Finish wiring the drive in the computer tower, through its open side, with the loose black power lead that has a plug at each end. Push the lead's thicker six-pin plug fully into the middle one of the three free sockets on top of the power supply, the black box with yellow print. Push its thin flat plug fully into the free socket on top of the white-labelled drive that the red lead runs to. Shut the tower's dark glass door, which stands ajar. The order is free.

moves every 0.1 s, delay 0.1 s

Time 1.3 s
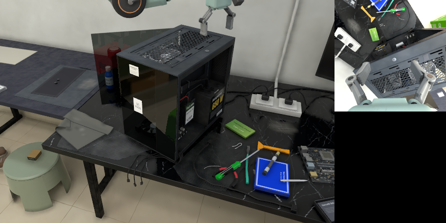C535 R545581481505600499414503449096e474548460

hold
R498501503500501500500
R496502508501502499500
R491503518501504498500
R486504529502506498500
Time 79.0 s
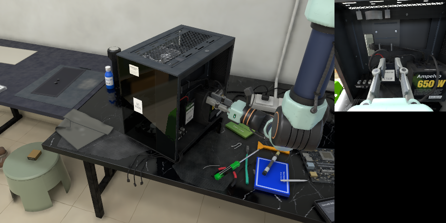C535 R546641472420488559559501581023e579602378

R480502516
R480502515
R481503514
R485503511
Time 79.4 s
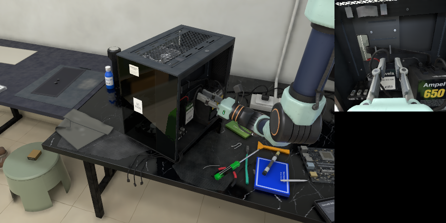C535 R538642478421487560560503580023e580602383

R488502509
R490503507
R492503505
R496501503
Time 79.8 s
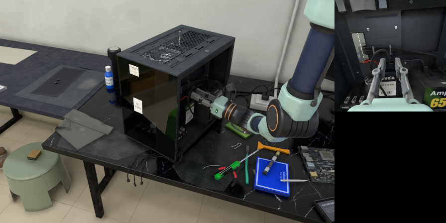C535 R533643482421488560560503580023e580602388

hold
hold
hold
R499500501
R498501501
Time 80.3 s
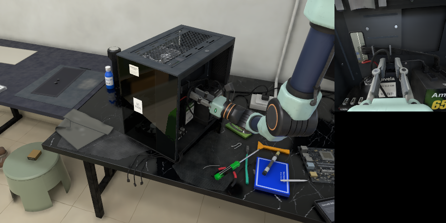C535 R532643482421488560560503580023e580602389

hold
hold
hold
R500501501
R500502501
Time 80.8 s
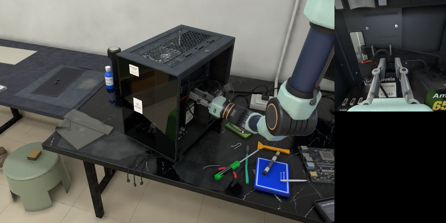C535 R532644483421488560560503580023e580602389

R500503500
R499504500499501501500
R499504500
hold
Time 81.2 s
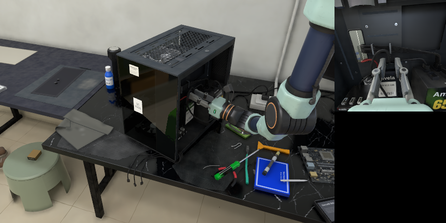C535 R532645483421488560560504580023e580601390

R500502500
R500501500
hold
hold
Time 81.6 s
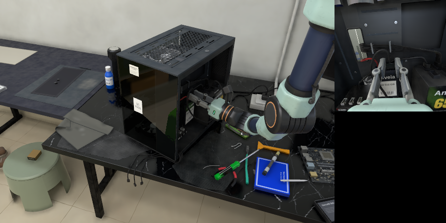C535 R532646483421488561561504579023e580601391

hold
R500501500
hold
R500501500
R500502499500499499500
R500503499
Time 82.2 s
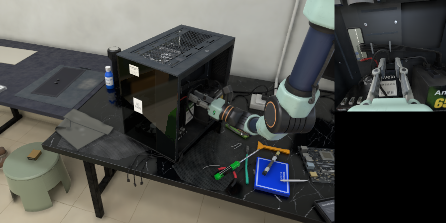C535 R532646483421488561561504579023e580601391

R500503500
R500503500499500500500
R500501500
R500501500
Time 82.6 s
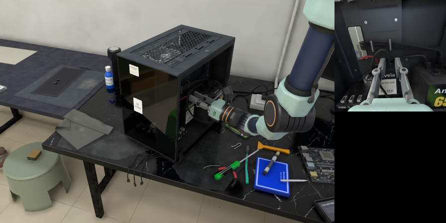C535 R532647482421488560560504580023e580601392

hold
hold
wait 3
R500501500
hold
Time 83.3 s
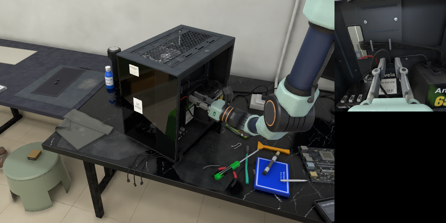C535 R532648482421489560560504580023e580601392

R500502500
R500503500
R500505500
R500506500
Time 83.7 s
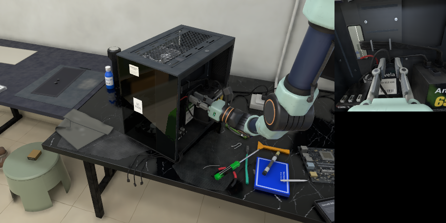C535 R532648482421488560560504580023e580601393

R500508500
R500509500
R500500500499500500500
R500500500498500499500
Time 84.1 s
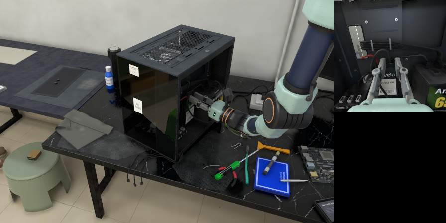C535 R532648482421486560560503580023e580601395

hold
hold
hold
hold
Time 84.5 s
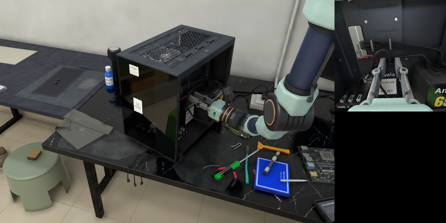C535 R532648482421488560560503580023e580601393

R500500500499500500500
hold
hold
hold
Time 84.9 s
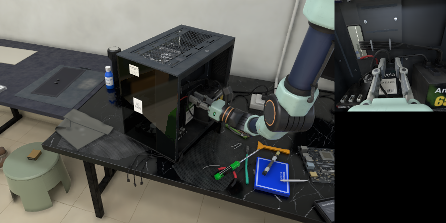C535 R532648483421488560560504580023e580601393

hold
R500500500500500500515
R500500500500500500505
hold
hold
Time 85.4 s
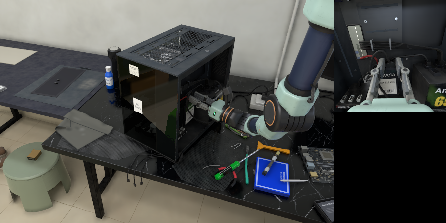C535 R532648482421488560560504580028e580601393

R500499500
R500497501
R500497500
R500498500
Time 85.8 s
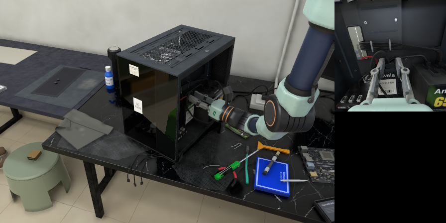C535 R532647483421488560560504580028e580601392

hold
hold
R500500500500500500472
hold
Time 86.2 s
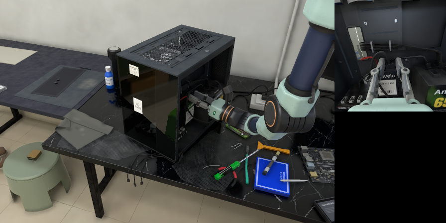C535 R532647483421488560560504580028e580601392

hold
hold
hold
hold
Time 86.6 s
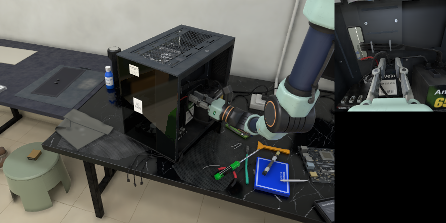C535 R532647483421488560560504580024e580601392

hold
R500501500
R500502500
R500503500
R500503501
R500504500
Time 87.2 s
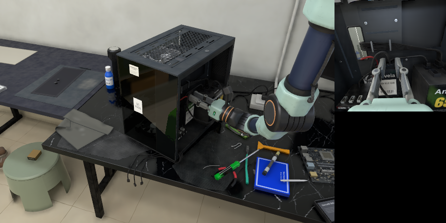C535 R532647483421488560560504580024e580601392

R500504500
R500505500
R500506500
R500507500
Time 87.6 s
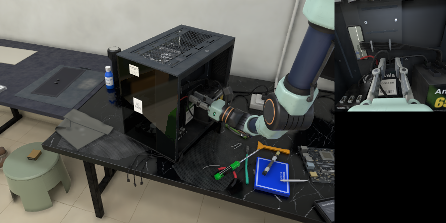C535 R532647483421487560560504580023e580601394

R500508500
hold
R500509500
R500510500
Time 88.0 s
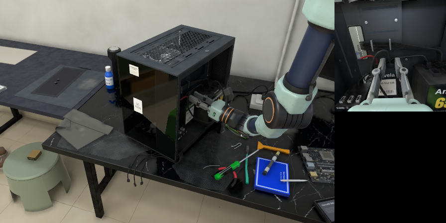C535 R532648483421486559560503580023e580601395

R500500500500500500500
hold
hold
hold
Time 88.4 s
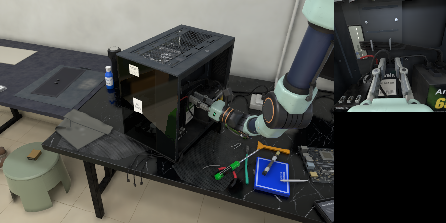C535 R532648483421485559560503580023e580601395

hold
hold
hold
R501499500
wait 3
R500498500
R500496500
hold
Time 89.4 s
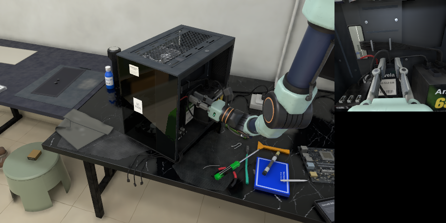C535 R532648483421486559560503580023e580601395

hold
hold
hold
R500499500
R500498500
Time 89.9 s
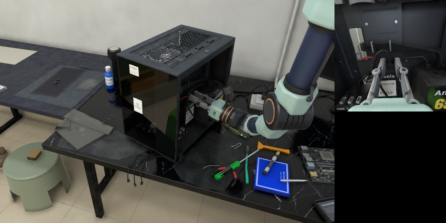C535 R532647483421486559560503580023e580601394

R500497500499500499500
R500496500498500498500
R500496500
R500498500500500499500
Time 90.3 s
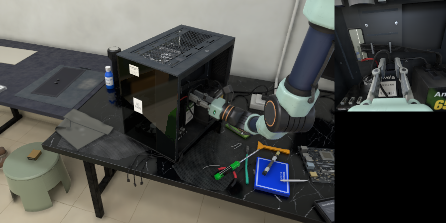C535 R532646483421488559560503580023e580601391

R500501500
R500503500
R500503500
R500504500
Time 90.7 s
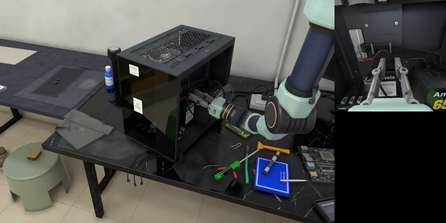C535 R532646483420488560560503580023e580601391

R500504500
R500503500
R500502500
hold
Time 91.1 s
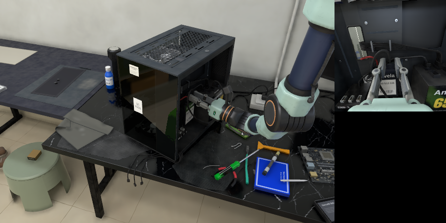C535 R532647483420488560560503580023e580601392

hold
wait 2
R500501500
R500502500
R500503500
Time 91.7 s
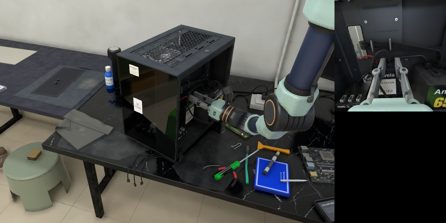C535 R532647483420488559560503580023e580601393

R500503500
R500504500
R500505500
hold
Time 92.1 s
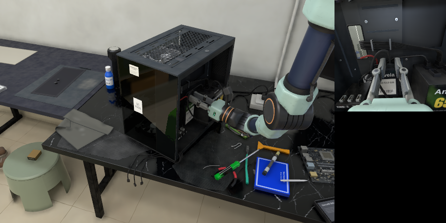C535 R532648483420487559559503580023e580601394

R500506500
R500507500
R500508500
R500500500500500500500
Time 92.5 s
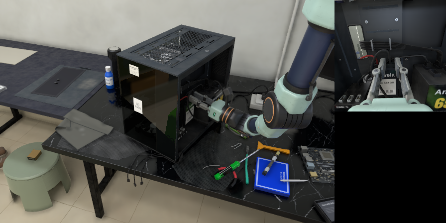C535 R532648483421486559559502580023e580601395

R500500500498500499500
hold
hold
hold
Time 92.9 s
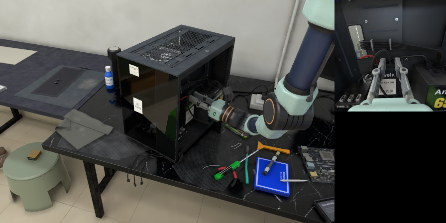C535 R532648483420488559559502581023e580601394

hold
R500500500498501499500
hold
hold
R500500500
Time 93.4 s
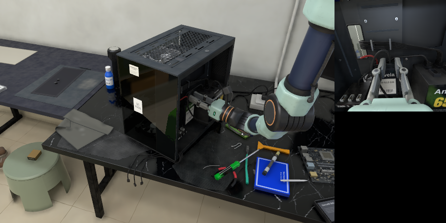C535 R532648483420489559560503580023e580601393

hold
hold
R500499500
hold
hold
R500500500
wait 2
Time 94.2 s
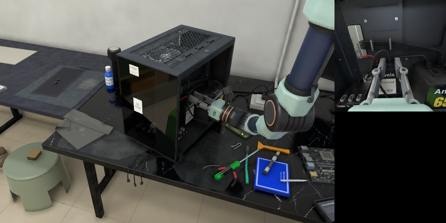C535 R532648483420489560560503580023e580601393

hold
R500500500500500500515
R500500500500500500505
hold
hold
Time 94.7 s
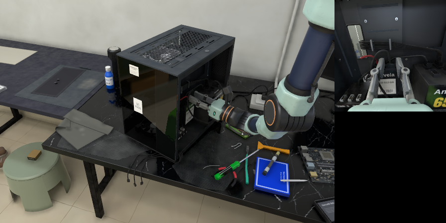C535 R532648483420489559560503580028e580601393

hold
R502500499
R504499497500500501500
R508500494
R511501492
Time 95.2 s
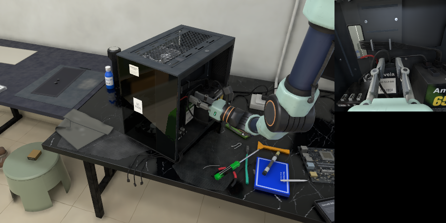C535 R532647482420489560560503580028e580601392

R517501487
R522500483
R527499479
R531497477
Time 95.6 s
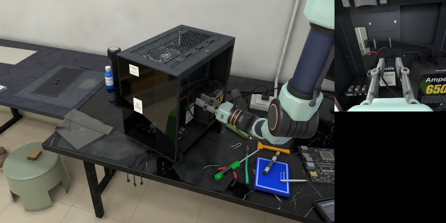C535 R539648477420489560560503580028e581602387

R532497475
R530497477
R525497481
R517498488
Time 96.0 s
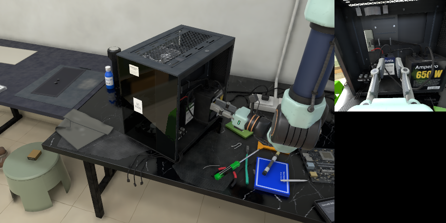C535 R553646467421489560560503580028e579602379

R508499494
hold
R500500500
hold
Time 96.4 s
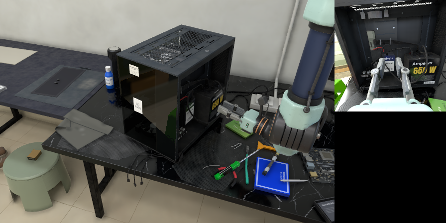C535 R557646463421489560560503580028e578602377

hold
hold
hold
hold
